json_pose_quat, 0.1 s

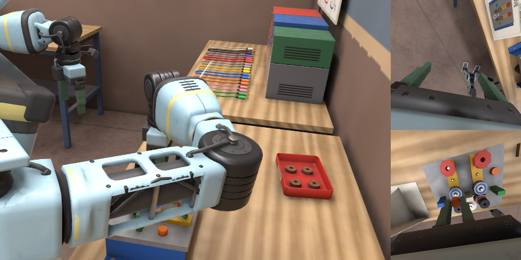R 471 4 159, 0 1 -100, -75 -66 0, 21. L 412 381 208, 0 0 -100, 0 -100 0, 110. Base. Camera 29 -636 654, 58 68 -45, 78 -62 6
{"right": {"position": [0.471, 0.004, 0.159], "rotation": [0.003, -0.912, 0.410, 0.001], "gripper": 0.021}, "left": {"position": [0.412, 0.381, 0.208], "rotation": [0.001, 1.000, 0.000, 0.000], "gripper": 0.110}, "base": [0.000, 0.000, 0.000]}

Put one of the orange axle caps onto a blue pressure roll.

{"right": {"position": [0.471, 0.004, 0.154], "rotation": [0.001, -0.912, 0.410, -0.001], "gripper": 0.000}}
